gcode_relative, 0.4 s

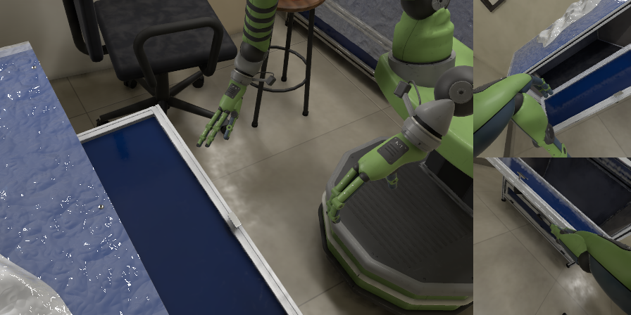R 502 -420 476, 0 1 -100, 94 34 0, 31, tips 62 122 85, 27 162 112, 4 174 119. L 578 161 858, 0 0 -100, -100 0 0, 118, tips 15 27 141, 23 -110 144, 6 -110 144. Camera 1079 485 1574, -36 -54 -76, -86 51 5

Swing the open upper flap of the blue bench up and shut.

T1 G91 G1 X34.9 Y-0.7 Z-45.0 A0.0 B0.0 C0.0 S31.2
T2 G91 G1 X0.4 Y0.2 Z0.0
